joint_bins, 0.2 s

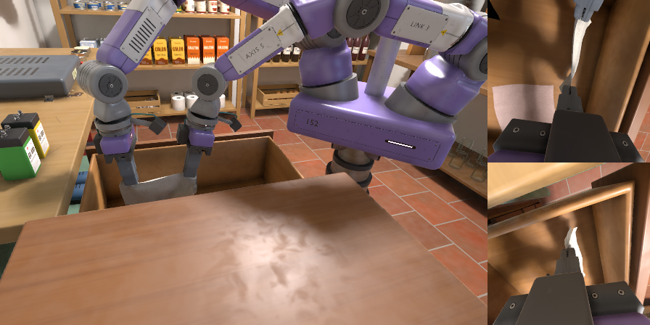R joints 34 53 3 73 -24 49 35, 478 -436 742, -4 6 -100, -79 -61 0, 2. L joints -53 88 0 57 -23 39 24, 383 -341 741, 17 -17 -97, -71 -71 0, 2. Torso joints 169. Camera 835 11 1137, -76 -35 -54, -45 89 6

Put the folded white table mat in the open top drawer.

133 132 135 126 120 128 132 0 129 131 128 125 128 127 128 0 128
